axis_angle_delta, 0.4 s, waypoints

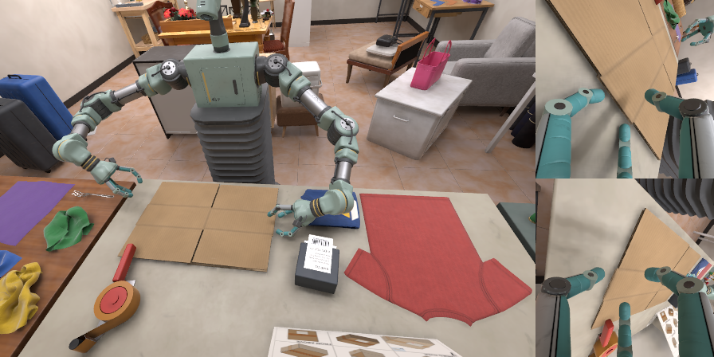R 440 -357 889, 1 58 -81, 15 80 58, 63, tips 0 -40 147, 34 20 146, -34 20 146. L 527 233 829, -4 -85 -53, -2 -53 85, 64, tips 0 40 147, 35 -20 146, -34 -20 147. Base. Camera 1032 293 1561, -70 -11 -71, -9 99 -7

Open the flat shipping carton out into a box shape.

right position: 6.9 5.5 3.5; rotation: -0.91 -0.23 0.35 14.8; gripper: 6.3; thumb: 0.0 0.0 0.0; index: 0.0 0.0 0.0; middle: 0.0 0.0 0.0
left position: 0.0 0.1 0.0; gripper: 6.4; thumb: 0.0 0.0 0.0; index: 0.0 0.0 0.0; middle: 0.0 0.0 0.0
base: 0.0 0.0 0.0
